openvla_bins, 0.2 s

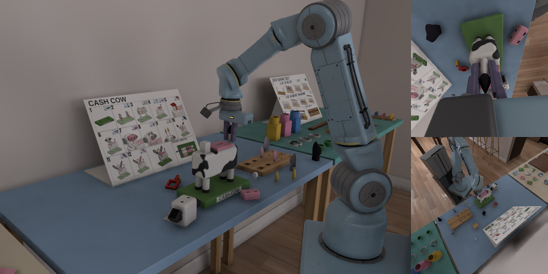R 72 -2 1098, -5 96 28, 74 22 -64, 15. Base. Camera 461, 2 -96 -27

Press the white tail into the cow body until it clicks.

128 126 128 128 128 128 20 128 128 128
